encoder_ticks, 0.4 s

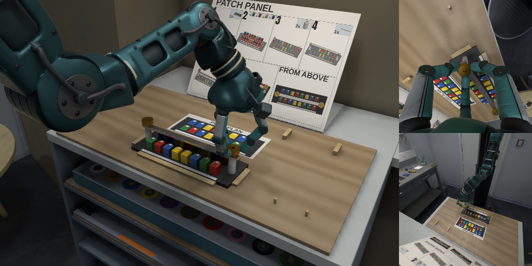R joints 33 19 83 -33 -79 -124, 427 -290 80, 0 0 -100, -3 100 0, 27, tips 0 -23 151, 18 10 151, -19 11 151. Torso joints 827. Base. Camera -178 -289 464, 86 9 -51, 10 -99 0
2419,2266,2989,1675,1154,636,27,0,-23,151,18,10,151,-19,11,151,827,0,0,2048

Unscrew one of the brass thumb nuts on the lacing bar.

2406,2400,2766,1601,863,1142,37,0,-27,152,23,13,152,-22,13,152,827,0,0,2048
